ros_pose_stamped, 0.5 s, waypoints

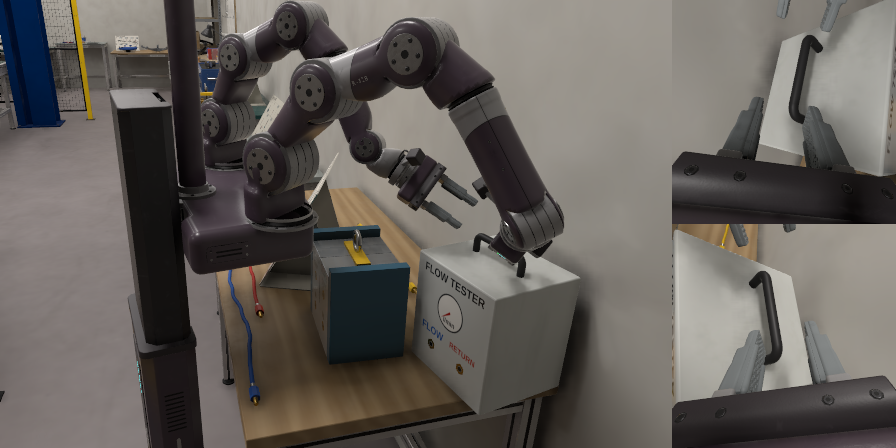R 409 -403 315, 55 68 -48, 66 -1 75, 43. L 399 -273 321, 62 -62 -48, -66 -8 -75, 43. Base. Camera -237 -1049 674, 40 84 -37, 91 -42 2
right_pose: {position: {x: 0.4090, y: -0.4031, z: 0.3148}, orientation: {x: 0.497, y: 0.702, z: 0.510, w: 0.033}}
right_gripper: {position: 0.0428}
left_pose: {position: {x: 0.3994, y: -0.2731, z: 0.3209}, orientation: {x: -0.534, y: 0.675, z: -0.506, w: 0.060}}
left_gripper: {position: 0.0428}
base: {forward: 0.0000, left: 0.0000, turn_left: 0.000}

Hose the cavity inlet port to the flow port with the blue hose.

right_pose: {position: {x: 0.4117, y: -0.3836, z: 0.3354}, orientation: {x: 0.654, y: 0.521, z: 0.538, w: 0.109}}
left_pose: {position: {x: 0.4054, y: -0.1312, z: 0.3355}, orientation: {x: -0.685, y: 0.487, z: -0.526, w: 0.131}}
